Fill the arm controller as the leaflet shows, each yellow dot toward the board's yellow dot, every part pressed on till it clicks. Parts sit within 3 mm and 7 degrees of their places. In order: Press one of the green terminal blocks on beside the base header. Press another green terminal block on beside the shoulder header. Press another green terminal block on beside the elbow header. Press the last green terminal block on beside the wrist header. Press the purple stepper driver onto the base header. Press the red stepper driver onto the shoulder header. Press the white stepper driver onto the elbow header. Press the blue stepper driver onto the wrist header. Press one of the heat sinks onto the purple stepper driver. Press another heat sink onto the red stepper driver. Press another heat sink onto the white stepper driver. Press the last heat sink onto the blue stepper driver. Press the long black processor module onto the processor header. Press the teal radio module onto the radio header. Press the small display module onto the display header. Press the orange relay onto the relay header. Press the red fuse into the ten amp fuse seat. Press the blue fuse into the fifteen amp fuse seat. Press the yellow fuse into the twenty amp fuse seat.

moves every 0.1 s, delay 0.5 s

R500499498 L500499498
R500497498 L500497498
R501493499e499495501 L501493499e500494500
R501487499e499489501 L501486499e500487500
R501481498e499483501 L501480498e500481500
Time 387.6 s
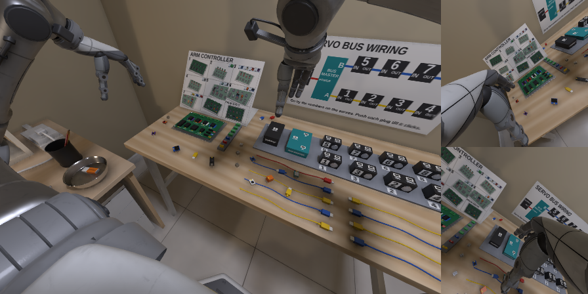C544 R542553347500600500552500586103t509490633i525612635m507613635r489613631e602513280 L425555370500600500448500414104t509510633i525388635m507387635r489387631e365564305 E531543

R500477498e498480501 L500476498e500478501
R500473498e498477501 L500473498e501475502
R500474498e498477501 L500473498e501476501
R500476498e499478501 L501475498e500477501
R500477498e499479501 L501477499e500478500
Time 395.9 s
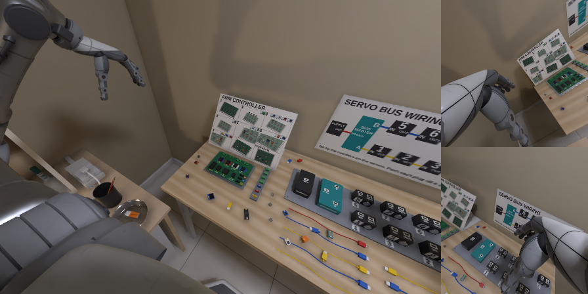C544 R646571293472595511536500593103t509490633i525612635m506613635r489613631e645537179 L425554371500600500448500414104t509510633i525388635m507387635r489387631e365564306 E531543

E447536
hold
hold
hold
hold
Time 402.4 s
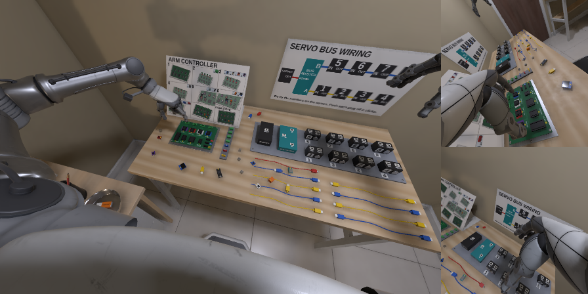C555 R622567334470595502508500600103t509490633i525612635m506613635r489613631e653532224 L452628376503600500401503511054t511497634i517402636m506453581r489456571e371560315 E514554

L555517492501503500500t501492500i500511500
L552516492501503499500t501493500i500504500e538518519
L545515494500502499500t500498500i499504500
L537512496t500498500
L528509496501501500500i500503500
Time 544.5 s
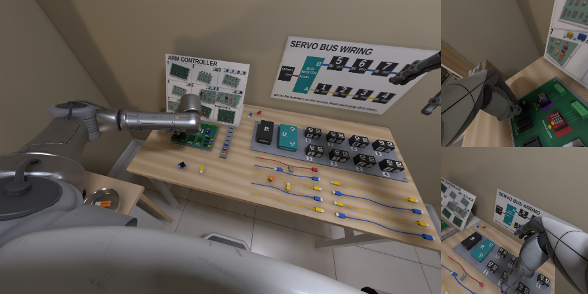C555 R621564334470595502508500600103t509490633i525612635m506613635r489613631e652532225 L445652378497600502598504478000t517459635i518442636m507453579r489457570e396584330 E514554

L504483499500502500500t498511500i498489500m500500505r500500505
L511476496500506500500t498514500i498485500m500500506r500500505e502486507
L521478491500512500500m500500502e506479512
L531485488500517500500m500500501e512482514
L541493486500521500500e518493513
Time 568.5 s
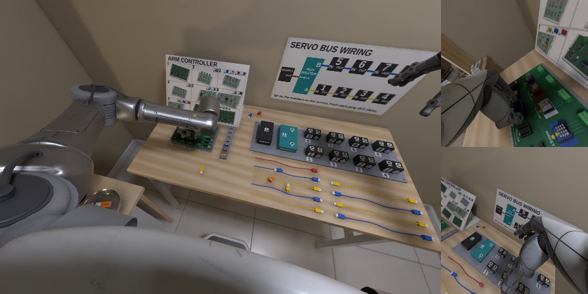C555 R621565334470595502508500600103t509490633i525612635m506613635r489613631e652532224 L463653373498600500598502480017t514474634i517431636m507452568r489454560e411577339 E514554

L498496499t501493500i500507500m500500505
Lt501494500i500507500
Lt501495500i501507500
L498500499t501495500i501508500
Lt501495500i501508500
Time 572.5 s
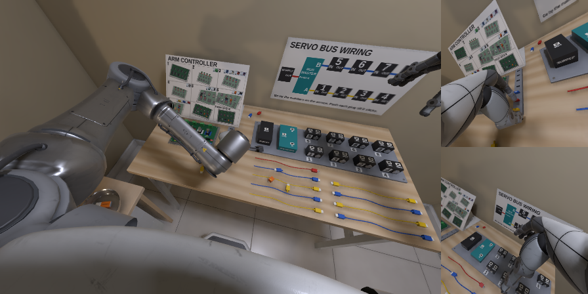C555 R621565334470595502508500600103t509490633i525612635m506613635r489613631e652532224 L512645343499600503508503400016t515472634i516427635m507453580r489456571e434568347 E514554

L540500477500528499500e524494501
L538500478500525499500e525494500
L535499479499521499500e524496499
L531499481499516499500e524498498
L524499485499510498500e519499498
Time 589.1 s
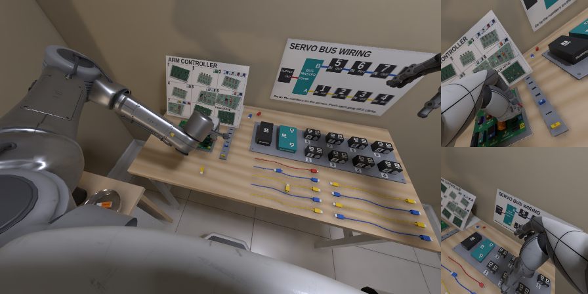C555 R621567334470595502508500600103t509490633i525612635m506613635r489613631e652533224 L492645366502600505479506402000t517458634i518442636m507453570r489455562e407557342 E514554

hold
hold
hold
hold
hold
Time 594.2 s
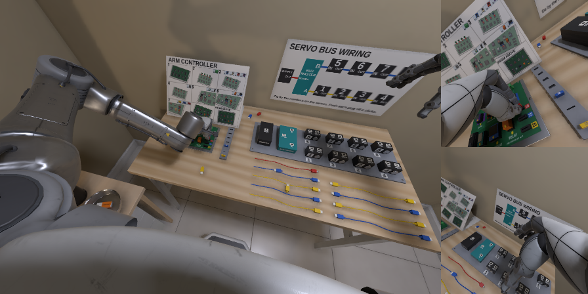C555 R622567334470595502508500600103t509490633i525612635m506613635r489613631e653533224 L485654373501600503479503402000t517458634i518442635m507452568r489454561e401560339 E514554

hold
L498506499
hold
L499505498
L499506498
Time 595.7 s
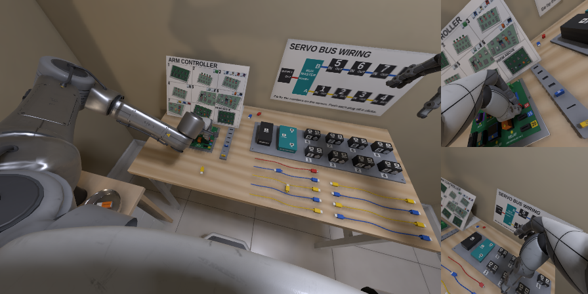C555 R622567334470595502508500600103t509490633i525612635m506613635r489613631e653533224 L485655373501600503479503402000t517458634i518443635m507452568r489454561e401561339 E514554

Li499500500
Li500499500
L499499499t500500499
L499498499t500499500i500501500
L499492499t500502500i500497500
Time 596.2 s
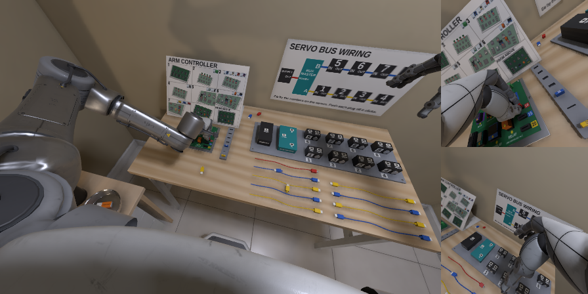C555 R622567334470595502508500600103t509490633i525612635m506613635r489613631e653533224 L485655373501600503479503402000t517458634i519442636m507452568r489454561e401561339 E514554

L501484498t500504500i500496499
L509480495
L518480490501500500500t500502500i499496500m500499504r500502505e514491508
L528486485502500500500m500501504r500501506e523500511
L534493482503500500500m500501508r500501506e529508512
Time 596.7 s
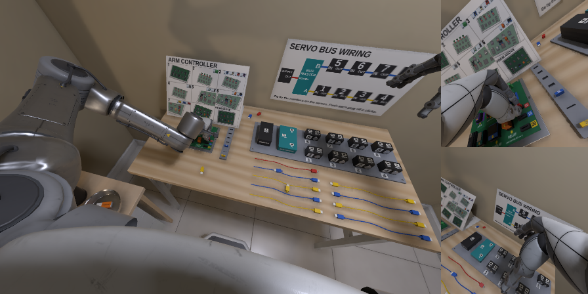C555 R621567334470595502508500600103t509490633i525612635m506613635r489613631e653533224 L485655372501600503479503402000t517460634i518440636m507452568r489454561e401561338 E514554

L534498483503501500500m500500505r500501506e530512511
L529499485m500499504e528510509
L521501488501500499500m499500502e522509506
L515501492m499500502r500500501
L507501495m500500502
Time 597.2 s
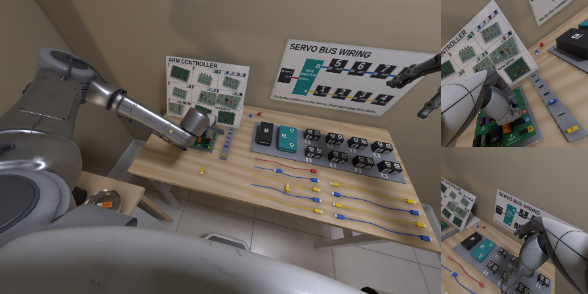C555 R622567334470595502508500600103t509490633i525612635m506613635r489613631e653533224 L492647369501600504479504402004t516464634i517435635m507452571r489455565e405557341 E514554

L502500498m500500502
hold
Lm500501501
Lm500501501
hold
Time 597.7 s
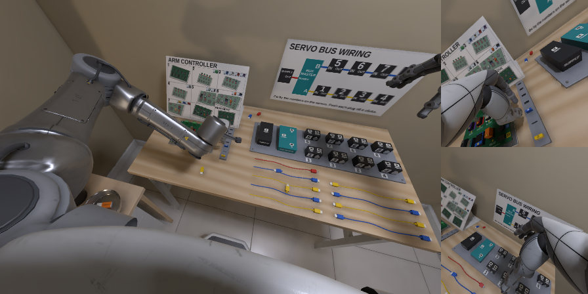C555 R621567334470595502508500600103t509490633i525612635m506613635r489613631e652533224 L505647362502600507479507402004t516464634i517435635m507452577r489456571e417562344 E514554

hold
L500506499
L502514500
L502519500500499501500
L501520499
L500517499e506512499
L500513499i500501500e505507500
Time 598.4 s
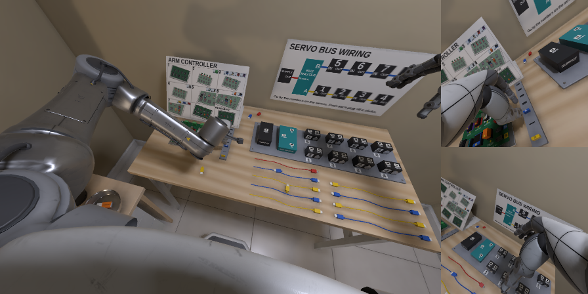C555 R621567334470595502508500600103t509490633i525612635m506613635r489613631e652533224 L506647362502600507479507402004t516464634i517435635m507453580r489456571e418563345 E514554

L499507499t500497500i500504500
L499503499
Lt500497500i500505500
Lt500497500i500505500
Li501505500
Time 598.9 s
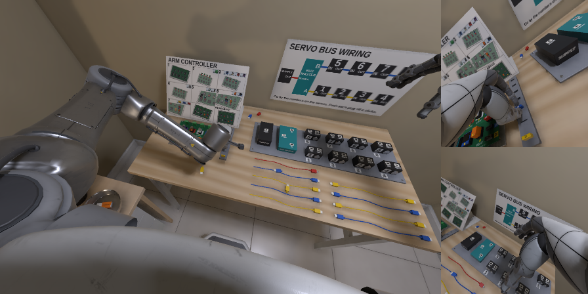C555 R621567334470595502508500600103t509490633i525612635m506613635r489613631e652533224 L507656362500600507480507402004t516464634i517435635m507453580r489456571e421569344 E514554

Lt501497501
Lt500498499i501504498
Lt500494498i501508497m500500498r500500498
Lt501489495i502512495m500500496r500500497
Lt501489496i502510496r500500497
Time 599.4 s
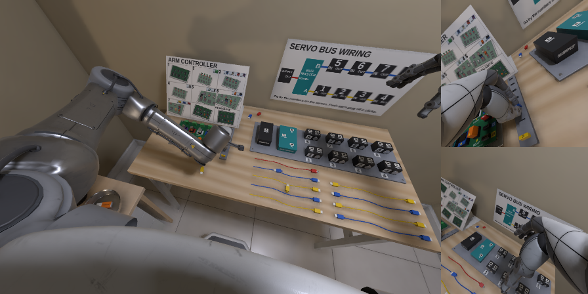C555 R621567334470595502508500600103t509490633i525612635m506613635r489613631e652533224 L507658362501600507480507402000t517460634i517440636m507453580r489456571e421570344 E514554

L499498499t501489496i502511496m500500497r500500497
L499490499t501490497m500500497r500500497
L497480500t501490497m500500497r500500497
L490471502t501490497m500500497r500499497
L481469504t501489496m500500497r500499497e480474499
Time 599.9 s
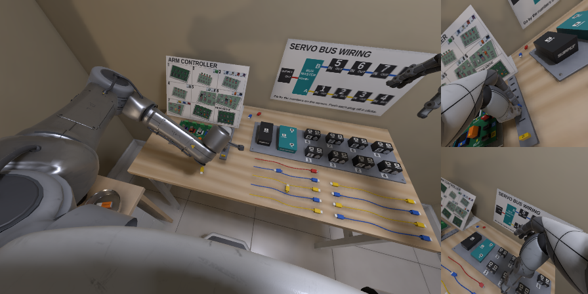C555 R621567334470595502508500600103t509490633i525612635m506613635r489613631e652533224 L507658362501600507480507402000t517459634i518443635m507453577r489456569e421570344 E514554

L464477507500501500500e466473493
L452489508499501500500t501489496m500500497r500499497e456480486
L451501508e457489483
L460509507499501500500e468496485
L475515505t501490497m500499498r500499499e484504491
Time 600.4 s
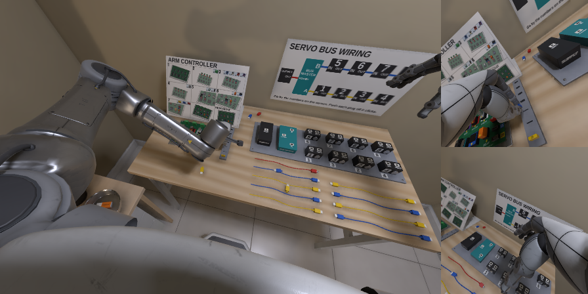C555 R621567334470595502508500600103t509490633i525612635m506613635r489613631e652533224 L505649363501600507480507402000t517459634i518443635m507453573r489456564e418566344 E514554

L488516502e494507496
L497510500e501505500
L499503499e503503501
Le502501501
hold
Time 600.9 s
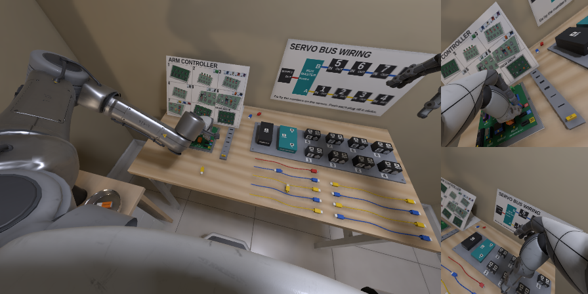C555 R622567334470595502508500600103t509490633i525612635m506613635r489613631e653533224 L485647367501600506478506403000t517459634i518443635m507453569r489454560e400557338 E514554

hold
hold
hold
L499503499500498500500t502483494i502516494r500500501
L499505499500496500500t503480492i503519492
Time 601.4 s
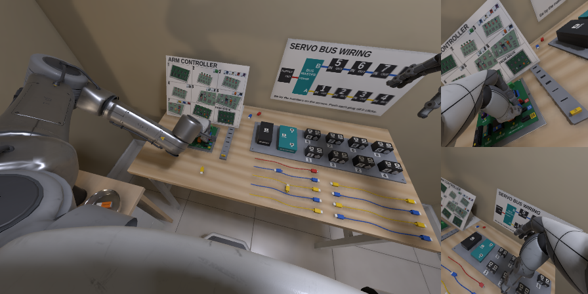C555 R621567334470595502508500600103t509490633i525612635m506613635r489613631e653533224 L483651367501600506478506403000t517459634i518443635m507452568r489454560e398559337 E514554

L499504499t503480492i504520491m500499500
Lt503480492
Lt503480492r500500499
L499499499
hold
hold
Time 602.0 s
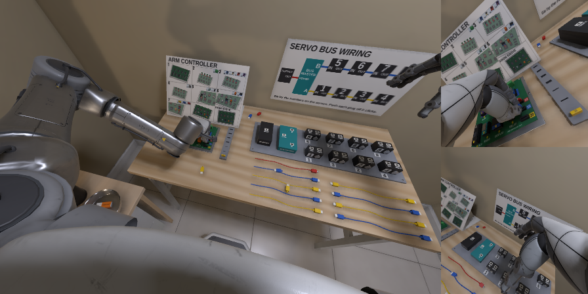C555 R621567334470595502508500600103t509490633i525612635m506613635r489613631e653533224 L483652367500600506481506402000t517458634i518443636m507452568r489454561e399560337 E514554

L499499499500500499500
L500499499501501498500
L499501500
L499504500
L499506499
L500505499
L499504499
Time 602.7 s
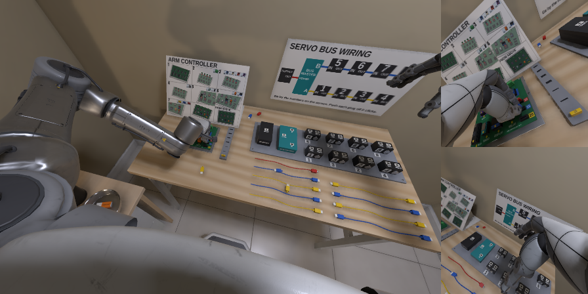C555 R621567334470595502508500600103t509490633i525612635m506613635r489613631e652533224 L483652367501600506482506402000t517459634i518443635m507451568r489454560e399561337 E514554

hold
L498502499
L498500499
hold
hold
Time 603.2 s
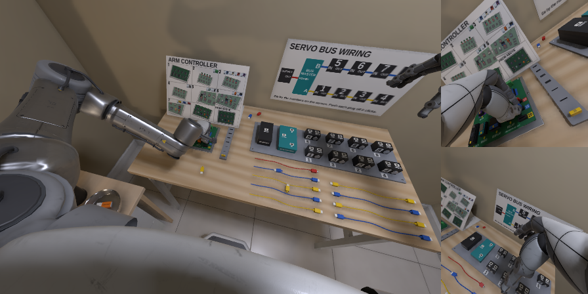C555 R621567334470595502508500600103t509490633i525612635m506613635r489613631e653533224 L483654368502600507481507402000t517458634i518443635m507451568r489454560e399562337 E514554

L499499500
L499500501
L499501500
L499502499
hold
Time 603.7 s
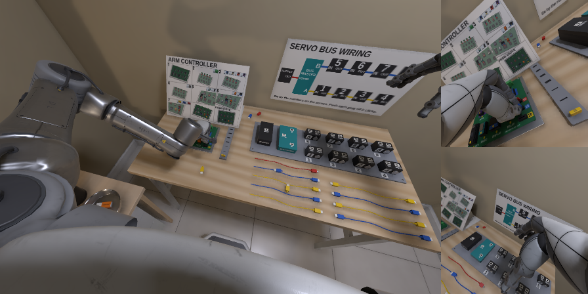C555 R621567334470595502508500600103t509490633i525612635m506613635r489613631e653533224 L483654367502600507481507402000t517458634i518443635m507451568r489454560e399562337 E514554

L499502500
L499503500
hold
hold
hold
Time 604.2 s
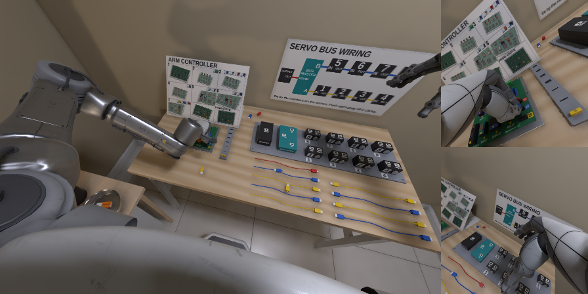C555 R621567334470595502508500600103t509490633i525612635m506613635r489613631e653533224 L483654368502600507481507402000t517458634i518443635m507451568r489454560e399562337 E514554

hold
L498504499
L498504499499500500500
L499504499
L499505500
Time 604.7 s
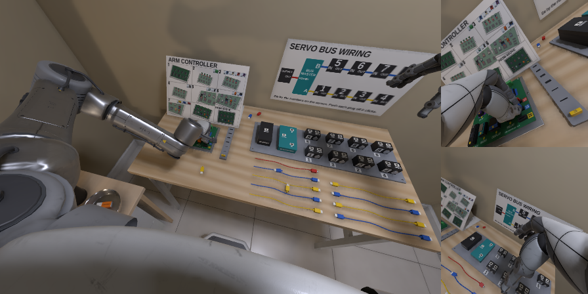C555 R622567334470595502508500600103t509490633i525612635m506613635r489613631e653533224 L483654368502600507481507402000t517458634i518443635m507451568r489454560e399563337 E514554

hold
L498505499
L498505499499500500500
hold
L498505500
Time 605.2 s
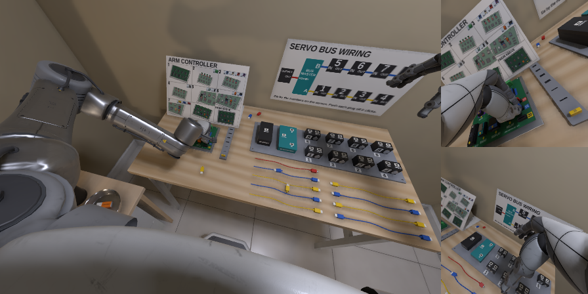C555 R622567334470595502508500600103t509490633i525612635m506613635r489613631e653533224 L484654368502600506481506402000t517458633i518443635m507451568r489454560e399563337 E514554

hold
L498505499
L498506499
L499500500
hold
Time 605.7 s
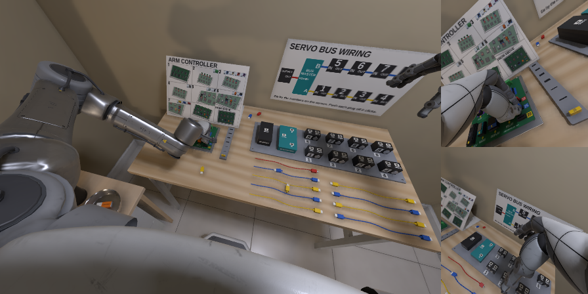C555 R622567334470595502508500600103t509490633i525612635m506613635r489613631e653533224 L484655368502600505481506402000t517458633i518443635m507451568r489454560e399563337 E514554

hold
hold
hold
L499500500t502490497i502510497
L499499500t500501500i500501500
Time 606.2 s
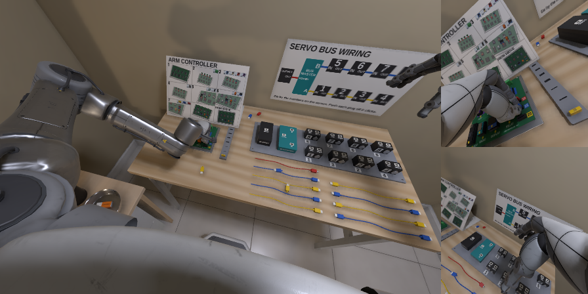C555 R622567334470595502508500600103t509490633i525612635m506613635r489613631e653533224 L483655368502600505481505402000t517458634i518443635m507451568r489454560e399563337 E514554

Li500499500
hold
Lt500500499i500499500
L499498499t501498500i500500499
L500490499t500501500i499496500
L501482498t500503500i499495500
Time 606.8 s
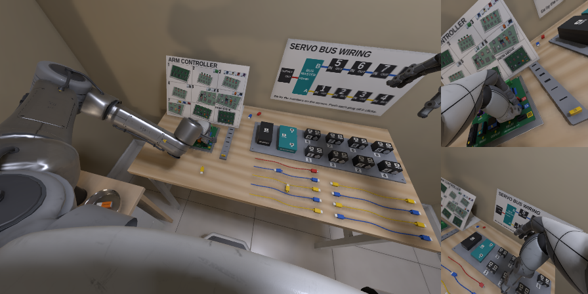C555 R622567334470595502508500600103t509490633i525612635m506613635r489613631e653533224 L483655368502600505481505402000t517459634i518442636m507451568r489454560e399563337 E514554

L508478490
L517480480501501500500i500496500m500500503r500502505e514493508
L526487472t500500501i500497500m500502507r500503507
L530495468501501501500m500504507r500502508
L529501469m500501506r500501506
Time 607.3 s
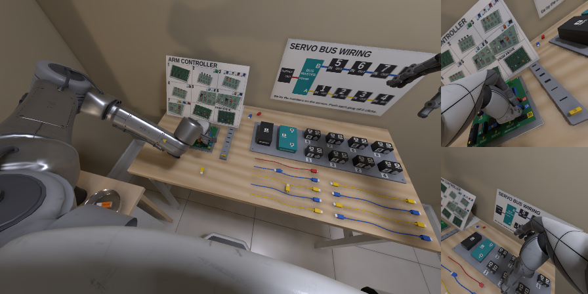C555 R621567334470595502508500600103t509490633i525612635m506613635r489613631e653533224 L484653367502600505481505402000t517462634i518441635m507451568r489454560e399562337 E514554

L525502473501501501500m500499504r500500504e529514510
L518502480m500499504
L512501486r500500501
L505500492m500500502r500500501
hold
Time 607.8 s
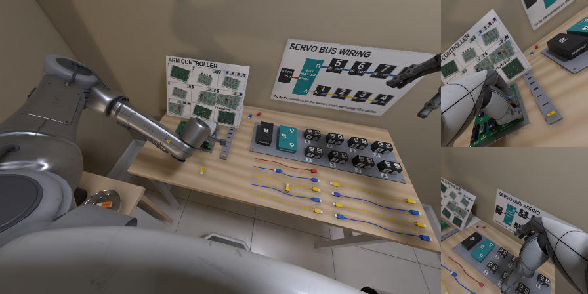C555 R621567334470595502508500600103t509490633i525612635m506613635r489613631e653533224 L493646358502600507480507402004t516464634i517435635m507453574r489456567e405562340 E514554

L499500499
hold
hold
hold
hold
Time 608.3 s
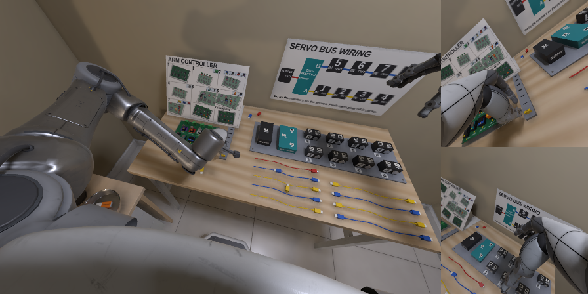C555 R621567334470595502508500600103t509490633i525612635m506613635r489613631e652533224 L502646348501600508479508403004t516464635i517435635m507453580r489457571e415567343 E514554

L500506500
L501513500
L502519499
L502520499500499499500e506512499
L501518499
L500513499t501497499i500501500
L499507498t501494500i500504501
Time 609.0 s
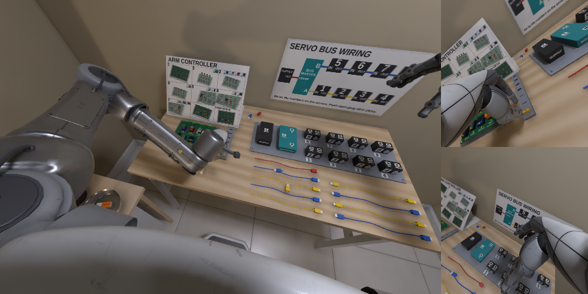C555 R621567334470595502508500600103t509490633i525612635m506613635r489613631e652533224 L502648349501600507479507403004t516464635i517435635m507453580r489457571e416568343 E514554

L499503499i500504500
Lt500496500i500506500
Lt500500499i501507500
hold
Lt501494498i501504498
